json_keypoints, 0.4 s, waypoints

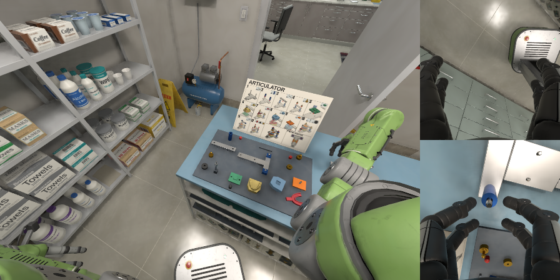R 394 -686 76, 0 -2 -100, -94 35 0, 36, tips 19 -26 146, 18 26 147, -18 25 146, -18 -25 146. L 202 461 87, 0 0 -100, 0 -100 0, 126, tips 18 74 147, 18 -74 147, -18 -74 147, -18 74 147. Base. Head -10 50. Camera 108 -15 698, 63 -11 -77, -17 -98 0
{"right": {"points": [394.8, -683.7, 195.6, 420.9, -695.3, 75.7, 368.1, -675.9, 75.6], "thumb": [18.6, -25.9, 146.3], "index": [18.4, 26.3, 146.6], "middle": [-18.4, 25.4, 146.4], "ring": [-18.4, -25.3, 146.5]}, "left": {"points": [202.6, 460.9, 207.2, 202.3, 387.9, 87.1, 202.3, 534.0, 87.2], "thumb": [18.4, 74.0, 146.6], "index": [18.4, -74.1, 146.5], "middle": [-18.4, -74.1, 146.5], "ring": [-18.4, 74.1, 146.5]}, "base": [0.0, 0.0, 0.000], "head": [-0.174, 0.877]}

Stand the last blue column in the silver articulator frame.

{"right": {"points": [420.7, -638.0, 228.4, 449.6, -650.4, 108.5, 391.3, -629.5, 108.3], "thumb": [18.7, -28.9, 146.3], "index": [18.4, 29.2, 146.5], "middle": [-18.4, 29.4, 146.4], "ring": [-18.4, -28.6, 146.5]}, "left": {"points": [202.3, 461.0, 207.1, 202.1, 387.9, 87.2, 202.1, 534.0, 87.1]}, "base": [0.2, 0.1, 0.000]}
